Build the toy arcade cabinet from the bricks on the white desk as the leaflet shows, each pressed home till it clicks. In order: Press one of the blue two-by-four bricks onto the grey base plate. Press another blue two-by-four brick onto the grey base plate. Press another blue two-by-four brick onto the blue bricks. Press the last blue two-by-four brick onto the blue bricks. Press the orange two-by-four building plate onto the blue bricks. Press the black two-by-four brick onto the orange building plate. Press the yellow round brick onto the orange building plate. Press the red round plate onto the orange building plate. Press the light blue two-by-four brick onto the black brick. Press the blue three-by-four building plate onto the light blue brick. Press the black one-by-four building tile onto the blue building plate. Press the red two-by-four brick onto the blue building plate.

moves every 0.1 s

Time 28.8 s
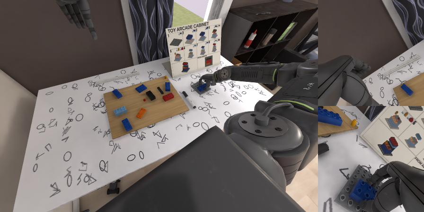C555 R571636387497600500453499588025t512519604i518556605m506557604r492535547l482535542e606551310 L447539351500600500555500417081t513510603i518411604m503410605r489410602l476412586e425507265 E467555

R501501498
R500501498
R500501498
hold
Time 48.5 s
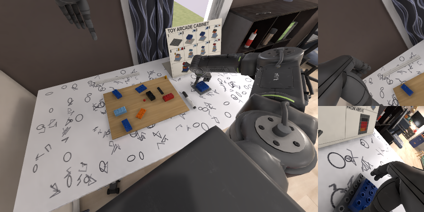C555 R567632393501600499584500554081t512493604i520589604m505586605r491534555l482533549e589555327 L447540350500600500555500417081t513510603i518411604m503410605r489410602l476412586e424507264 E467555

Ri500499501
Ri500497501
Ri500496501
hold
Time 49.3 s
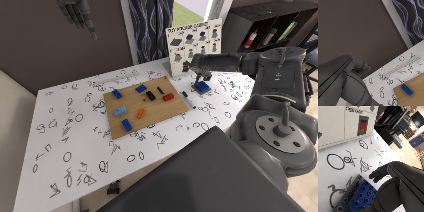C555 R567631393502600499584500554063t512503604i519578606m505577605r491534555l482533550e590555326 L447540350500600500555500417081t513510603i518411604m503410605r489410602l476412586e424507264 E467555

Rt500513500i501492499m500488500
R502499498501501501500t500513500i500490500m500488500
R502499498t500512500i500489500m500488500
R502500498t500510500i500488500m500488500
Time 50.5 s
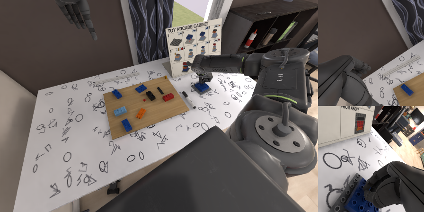C555 R569632392500600500585500552000t513537602i520546604m505544603r491534554l482533550e591555325 L447540350500600500555500417081t513510603i518411604m503410605r489410602l476412586e424507264 E467555

R500503499l500500501e496498504
R499504499t500497501i500501500
R500506499m500501501
R500508500t500497501i500502500m500502501
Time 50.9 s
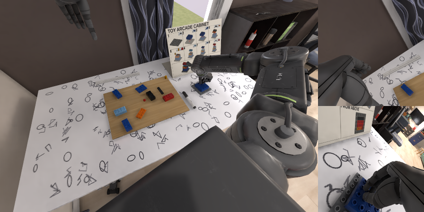C555 R569632393500600500586500552001t513533604i520547605m505547605r491534556l482533551e591554326 L447540351500600500555500417081t513510603i518411604m503410605r489410602l476412586e425507265 E467555

R500510500
R500513500t500496501i501502501
R500514500
Rt501495502
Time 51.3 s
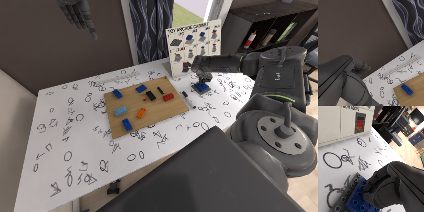C554 R569632394500600501586500552001t512533604i519547605m505547604r491534556l482533551e590554328 L448540351500600500555500417081t513510603i518411604m503410605r489410602l476412586e425507266 E467555

Rm501503502
Rt502494502
Ri501503502
Rt502493502
Rt502493502
R500513500t502493502i502505501m500504502
R500510500t502492502
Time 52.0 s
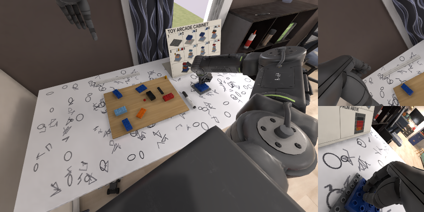C554 R569632394500600501586500552001t512533604i520546605m506547605r491534556l482533551e590554328 L447539351500600500555500417081t513510603i518411604m503410605r489410602l476412586e425507266 E467555

R500507500t503492502i502506501
R501503500
R501499499t503491502i501506502
R501496499t503491502m500504502
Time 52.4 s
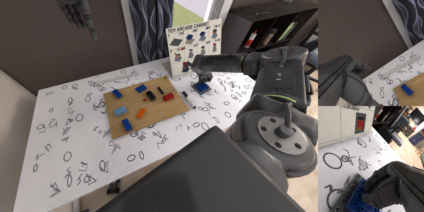C555 R569632393500600500586500552008t514528605i521548605m505548605r491534556l482533551e591554326 L447540351500600500555500417081t513510603i518411604m503410605r489410602l476412586e425507265 E467555

R501495498m500504502
R500495498t499502500
Rt498506499i499499500m500500501
Ri499496499m500498499
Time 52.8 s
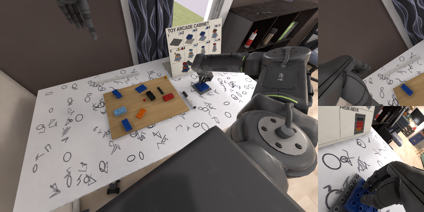C555 R569631392500600500585500552010t513528605i521551607m505551607r491534556l482533551e591554325 L448539350500600500555500417081t513510603i518411604m503410605r489410602l476412586e425507264 E467555

Rt499504499m500497498
hold
R500498499t500499499i500501499m500501499
R500494499t500493500i500507500m500507500
R499489499t500487500i500513500m500513500
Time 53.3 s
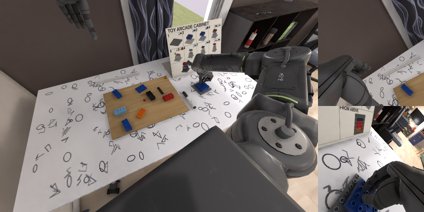C555 R569630392500600500585500552009t513528604i520550605m505551605r491534556l482533551e591554325 L447540350500600500555500417081t513510603i518411604m503410605r489410602l476412586e425507264 E467555

R496481498500499500500t500483500i500516500m500516500
R491475497500497500500t500482500i500517500m500517500e503493499
R477476495500494500500t500482500i500518500m500517500e497488503 Le501502502
R462481494500489500500t500482500i500517500m500517500
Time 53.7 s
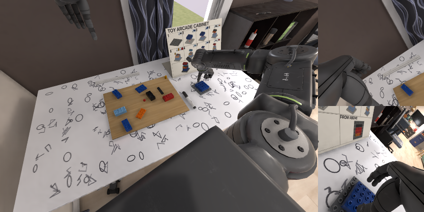C555 R566624392500600500584500554052t513507605i520572606m505572605r491534556l482533551e592552324 L447540350500600500555500417081t513510603i518411604m503410605r489410602l476412586e424507264 E467555

R449489492500485500500t500485499i499512500m500515500e484488513 Le501502501
R443494490500481500500i500508500
R441497488500478500500i500504499
R442498488500477500500
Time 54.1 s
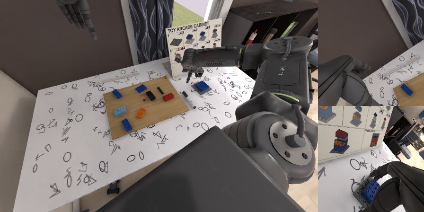C555 R549621389500600500572500570080t512493604i520585605m505586605r491534556l482533551e587548328 L447540350500600500555500417081t513510603i518411604m503410605r489410602l476412586e425507264 E467555

R445499487500477500500i500501500
R448499488500477500500
R450500489500477501500e479496512
R452501492500477501500
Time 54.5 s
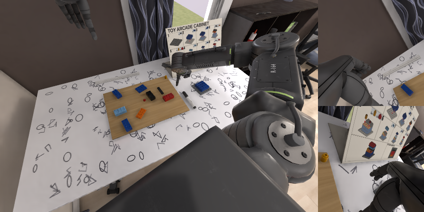C555 R531621385501600500550500586081t512492604i520587605m505587605r491534556l482533551e581547332 L448539350500600500555500417081t513510603i518411604m503410605r489410602l476412586e425507264 E467555

R454500493500477501500
R456499493500477500500
R457499492500477500500
R458499492500477500500
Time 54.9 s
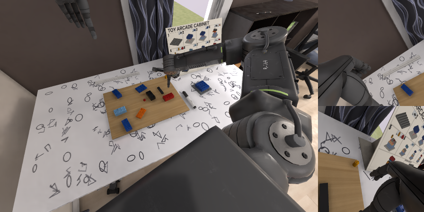C555 R516621383501600500526500597081t512492604i520586605m505587605r491534556l482533551e575546335 L448539350500600500555500417081t513510603i518411604m503410605r489410602l476412586e425507264 E467555

R457500492500477501500
R456500492500478501500e477497509
R454500491500478501500
R453499491500477500500
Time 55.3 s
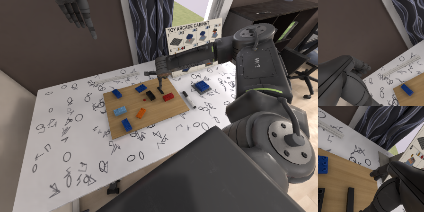C555 R501621381500600500500500600081t512492604i520586605m505587605r491534556l482533551e568545338 L448539350500600500555500417081t513510603i518411604m503410605r489410602l476412586e425507264 E467555

R453498491500477500500
R454497492500477501500
R453498493500477501500e472498507
R452499493500477501500
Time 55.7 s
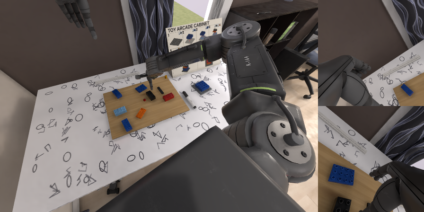C555 R486621378500600500474500596081t512492604i520586605m505587605r491534556l482533551e560545341 L448539350500600500555500417081t513510603i518411604m503410605r489410602l476412586e425507264 E467555

R449500493500477501500
R447500493500477501500
R443498492500478501500e457500504
R439498490501478500500
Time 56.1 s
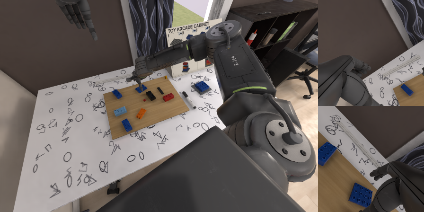C555 R468622376500600499449501586081t512492604i520586605m505587605r491534556l482533551e548545342 L448540350500600500555500417081t513510603i518411604m503410605r489410602l476412586e425507264 E467555

R438499489501480500500
R440500489501483501500
R444502491500489501500
R449504493e452509492
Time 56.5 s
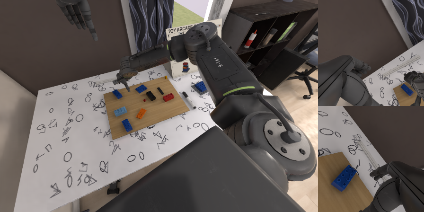C555 R448622373501600500433501574081t512492604i520586605m505587605r491534556l482533551e532547342 L448540350500600500555500417081t513510603i518411604m503410605r489410602l476412586e425507264 E467555

R459512494
R469518496
R482524497
R491527498
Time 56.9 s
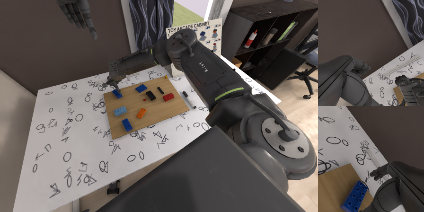C555 R436626372500600499431501573081t512492604i520586605m505587605r491534556l482533551e520551339 L448539350500600500555500417081t513510603i518411604m503410605r489410602l476412586e425507264 E467555

R498525498
R500521499
R501516498
R501511499
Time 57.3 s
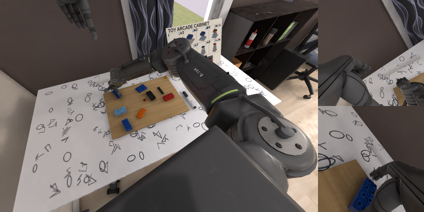C555 R436634371500600499432501573081t512492604i520586605m505587605r491534556l482533551e518556338 L448539350500600500555500417081t513510603i518411604m503410605r489410602l476412586e425507264 E467555

R501506499
hold
hold
hold
Rt500505501i500498500m500498500
